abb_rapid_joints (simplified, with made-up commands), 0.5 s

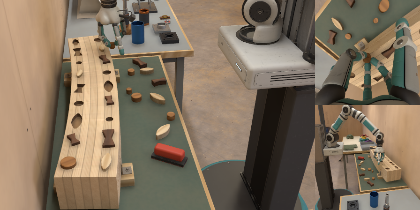R joints 28 32 100 -1 49 -28, 545 -256 189, -1 -1 -100, 100 1 -1, 16, tips 0 -15 146, 96 -31 142, 9 12 147, -10 14 146, -93 -31 144. Torso joints 695. Base. Camera 580 1144 826, -13 -82 -56, -99 15 0
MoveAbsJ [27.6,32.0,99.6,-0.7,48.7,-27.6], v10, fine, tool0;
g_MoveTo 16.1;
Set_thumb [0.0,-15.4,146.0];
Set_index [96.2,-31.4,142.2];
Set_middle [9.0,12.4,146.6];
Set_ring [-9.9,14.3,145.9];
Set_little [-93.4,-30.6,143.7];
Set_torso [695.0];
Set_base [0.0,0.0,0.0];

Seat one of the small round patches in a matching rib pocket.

MoveAbsJ [18.2,41.7,81.2,-0.2,57.4,-18.5], v300, fine, tool0;
g_MoveTo 1.7;
Set_thumb [0.0,0.5,136.6];
Set_index [94.6,-30.8,143.2];
Set_middle [-0.6,-0.1,138.1];
Set_ring [-1.6,2.7,138.5];
Set_little [-93.2,-30.5,143.9];
